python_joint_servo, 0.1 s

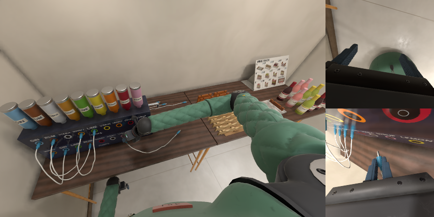R joints 61 36 -97 121 40 -43 74, 571 86 930, 23 62 -75, 45 -75 -49, 12. L joints -12 5 -6 80 4 -67 6, 439 243 429, 0 0 -100, 0 -100 0, 110. Torso joints 853. Base. Camera 137 -24 1613, 66 -19 -72, -28 -96 0
right.servo_j([1.069, 0.633, -1.692, 2.104, 0.691, -0.757, 1.290])
right.gripper.move(0.012)
left.servo_j([-0.213, 0.089, -0.113, 1.393, 0.066, -1.168, 0.104])
left.gripper.move(0.110)
torso.move(0.853)
base.move(0.000, 0.000, 0.000)

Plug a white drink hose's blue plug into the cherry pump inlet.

right.servo_j([0.951, 0.579, -1.614, 2.062, 0.568, -0.769, 1.427])
right.gripper.move(0.000)
